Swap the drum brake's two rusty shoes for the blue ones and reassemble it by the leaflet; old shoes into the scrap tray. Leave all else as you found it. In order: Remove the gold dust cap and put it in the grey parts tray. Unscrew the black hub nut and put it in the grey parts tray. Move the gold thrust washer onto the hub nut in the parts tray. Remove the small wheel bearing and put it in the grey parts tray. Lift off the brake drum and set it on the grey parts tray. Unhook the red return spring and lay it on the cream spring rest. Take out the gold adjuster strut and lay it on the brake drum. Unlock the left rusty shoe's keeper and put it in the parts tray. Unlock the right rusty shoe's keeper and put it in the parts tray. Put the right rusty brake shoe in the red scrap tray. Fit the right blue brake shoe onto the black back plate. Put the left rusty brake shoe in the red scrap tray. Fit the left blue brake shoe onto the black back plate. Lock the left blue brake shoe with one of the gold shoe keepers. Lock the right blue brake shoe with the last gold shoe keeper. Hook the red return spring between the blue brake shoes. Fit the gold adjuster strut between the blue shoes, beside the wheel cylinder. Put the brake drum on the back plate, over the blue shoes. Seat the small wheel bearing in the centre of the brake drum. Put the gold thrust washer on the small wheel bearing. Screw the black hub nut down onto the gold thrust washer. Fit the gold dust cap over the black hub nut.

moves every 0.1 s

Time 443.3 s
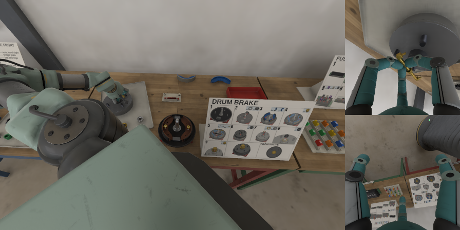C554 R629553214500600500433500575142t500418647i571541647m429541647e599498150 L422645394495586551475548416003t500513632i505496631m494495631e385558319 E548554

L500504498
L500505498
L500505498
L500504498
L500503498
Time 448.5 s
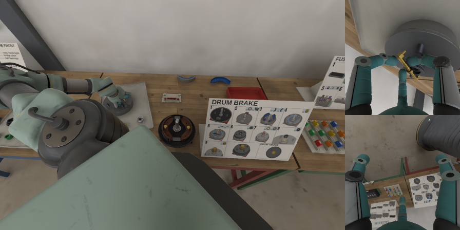C554 R629553214500600500433500575142t500418647i571541647m429541647e600499150 L422652393495586551475549416024t500520633i517490633m482490633e386561320 E548554

L499489497
L499485495
L499484495
L499484495
L498484496
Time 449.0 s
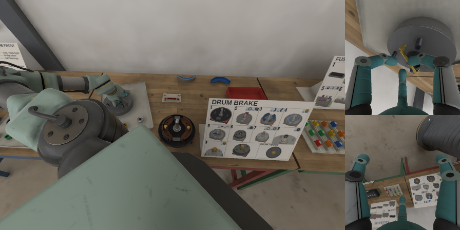C554 R629553214500600500433500575142t500418647i571541647m429541647e599499150 L422646392495586551475549416024t500520633i517490633m482490633e384558318 E548554

L499484496
L499485496
L499485496e496497493
L498486496
L499489497
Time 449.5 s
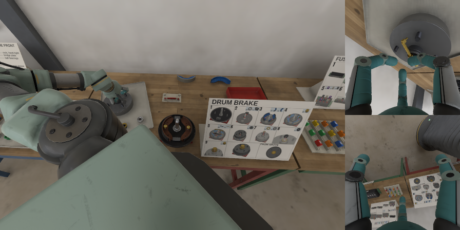C554 R629553214500600500433500575142t500418647i571541647m429541647e599499150 L421640391495586551475549416024t500520633i517490633m482490633e382556315 E548554

hold
hold
hold
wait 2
L501497498499494500500t500502500i502499500m499499500
L503494496497487500500
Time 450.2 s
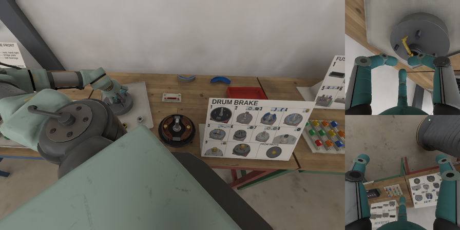C554 R629553214500600500433500575142t500418647i571541647m429541647e599498150 L421638390494586551476548416025t500521633i518490633m482490633e382555314 E548554

L506491494497482499500m499499500
L508490492496481499500
L510490491497481499500e508499515
L510490491497481499500e509500516
L511491490497481499500e510496518
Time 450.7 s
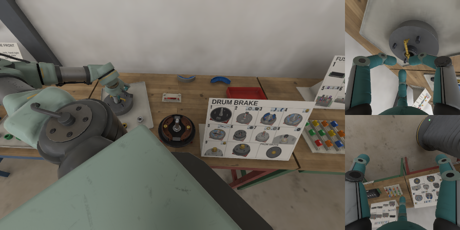C554 R629553214500600500433500575142t500418647i571541647m429541647e599498150 L424635387483588544499544410028t500522633i519489633m481489633e385554320 E548554

L511492490497481498500e512493520
L511493490497481498500
L511494490497480498500
L511495489497481498500
L511495489497481498500
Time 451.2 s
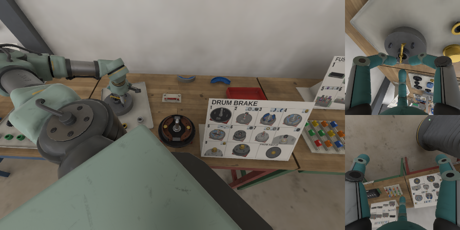C554 R629554214500600500433500575142t500418647i571541647m429541647e599499150 L429633383474591532529539413028t500522633i519489633m481489633e390553328 E548554

L511495489497481497500
L511496489497481497500
L511497489497481497500
L512498489498481497500
L512498490498481497500
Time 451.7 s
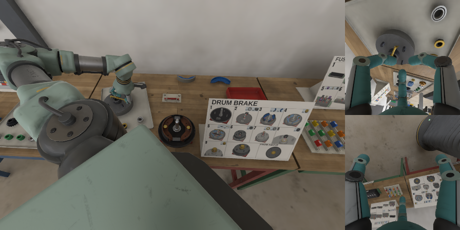C554 R628554214500600500433500575142t500418647i571541647m429541647e599499150 L434632378470593520555534423028t500522633i519489633m481489633e394553334 E548554

L512498490498481497500e510503511
L512499490499481497500e509504510
L512500489499481497500
L512500489499481496500
L512499489499481496500
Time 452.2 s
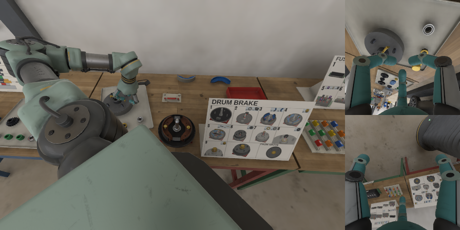C554 R628553214500600500433500575142t500418647i571541647m429541647e599499149 L440632373470595509576530442028t500522633i519489633m481489633e398553338 E548554

L511499489499481496500
L511499489499481496500
L512499489499481496500
L512499489500481496500
L512499489500481497500
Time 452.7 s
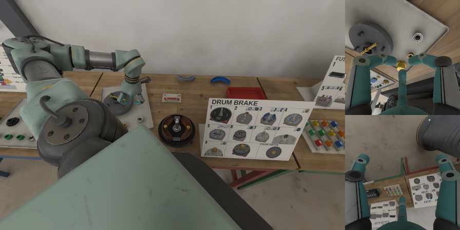C554 R628553214500600500433500575142t500418647i571541647m429541647e599499150 L445632368475597500591524467028t500522633i519489633m481489633e400553340 E548554

L511498490501481497500
L512499490501481496500
L511499489501481496500
L511499488501481496500
L511498488501481496500
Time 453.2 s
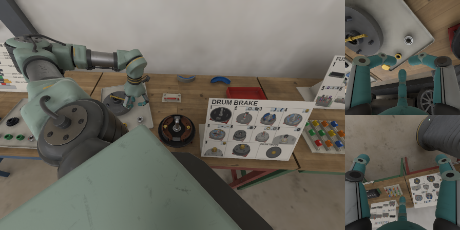C554 R628553214500600500433500575142t500418647i571541647m429541647e599499149 L451632364481598495598519495028t500522633i519489633m481489633e400553341 E548554

L511498489501481496500
L511498489501481496500
L512499490502481497500
L512499489502481497500
L512499489502481497500
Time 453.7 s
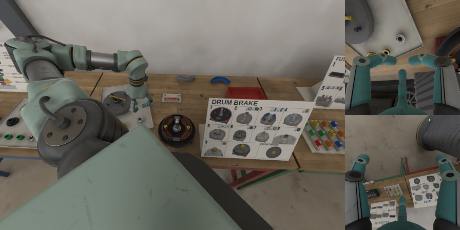C554 R628553214500600500433500575142t500418647i571541647m429541647e599499150 L456632360487599492597514522028t500522633i519489633m481489633e400553341 E548554

L511498489502481497500
L510499489503481497500
L511499488503481497500
L511499489503481497500
L512498489503481497500
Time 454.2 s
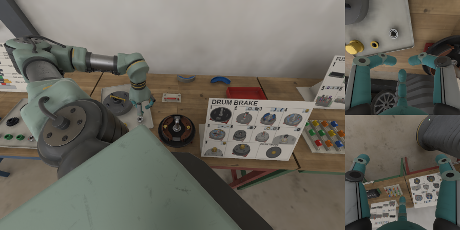C554 R628553214500600500433500575142t500418647i571541647m429541647e599499150 L461632355493600494587509549028t500522633i519489633m481489633e400553340 E548554

L512498489503481498500
L512499488503481498500
L512499489503481498500
L511499489503481498500
L511499489503483498500
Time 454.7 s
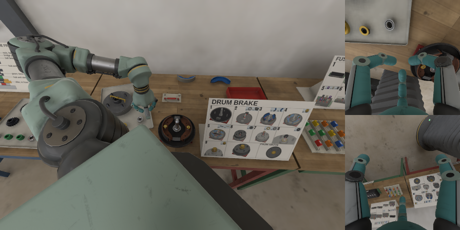C554 R628553214500600500433500575142t500418647i571541647m429541647e599499150 L467632351498600497569503572028t500522633i519489633m481489633e401553342 E548554

L511500489503485499500
L509500492502490499500
hold
hold
hold
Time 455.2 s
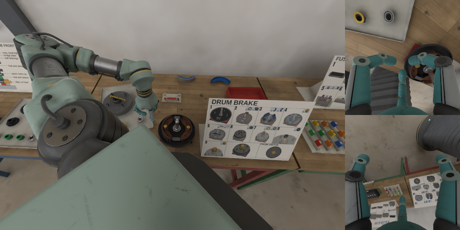C554 R628553214500600500433500575142t500418647i571541647m429541647e599499150 L471632348500600500556500583028t500522633i519489633m481489633e404553344 E548554

hold
hold
L504499497
L508499494
L512500492
L512501491
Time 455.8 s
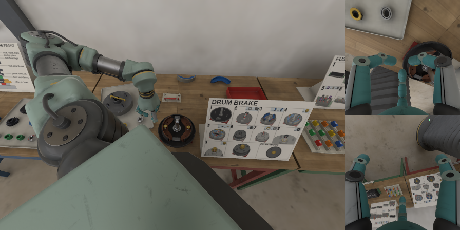C554 R628553214500600500433500575142t500418647i571541647m429541647e599499150 L474633346500600500556500583028t500522633i519489633m481489633e406552346 E548554

L513501491
L513501492
L514501493
L515502493
L515503494
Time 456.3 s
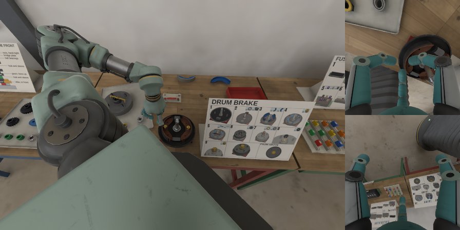C554 R628553214500600500433500575142t500418647i571541647m429541647e599499150 L479634343500600500556500583028t500522633i519489633m481489633e414551351 E548554

L515504495
L514504496
L513505496
L511506496
L510508497
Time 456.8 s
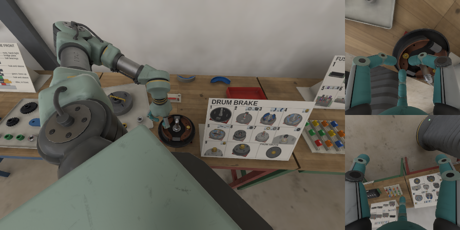C554 R628553214500600500433500575142t500418647i571541647m429541647e599499149 L486637342500600500556500583028t500522633i519489633m481489633e422551357 E548554

L508510497
L507511497
L505511498
L502508499
hold
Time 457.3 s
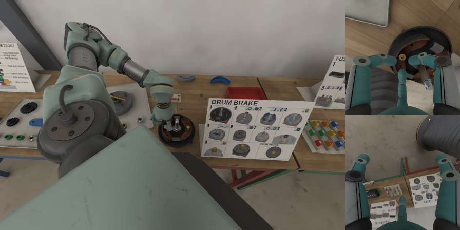C554 R628553214500600500433500575142t500418647i571541647m429541647e599499149 L489642341500600500556500583028t500522633i519489633m481489633e428552359 E548554

hold
hold
L499502499
L499504499
L499506499
L499507499
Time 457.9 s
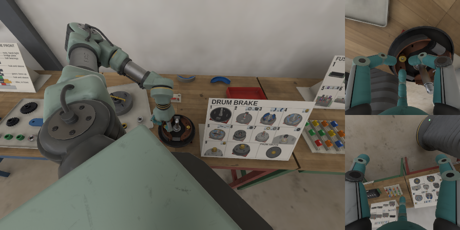C554 R628553214500600500433500575142t500418647i571541647m429541647e599499149 L489643341500600500556500583028t500522633i519489633m481489633e428553359 E548554

L499507500
L499506501
hold
L499501500
hold
hold
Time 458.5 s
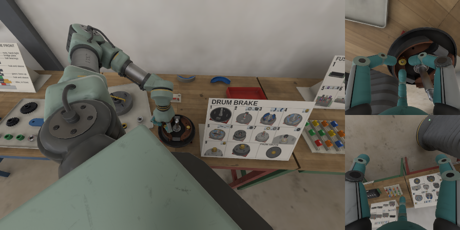C554 R628553214500600500433500575142t500418647i571541647m429541647e599499149 L488646341500600500556500583028t500522633i519489633m481489633e429554360 E548554

L499499499
L499500499
L499501499
hold
L500501499
L500501499
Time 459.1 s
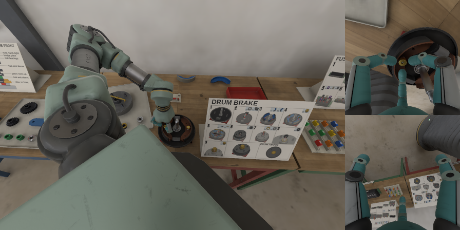C554 R628553214500600500433500575142t500418647i571541647m429541647e599499149 L488647341500600500556500583028t500522633i519489633m481489633e429554360 E548554

hold
L499501500
L499501500
L499501500
L499501499
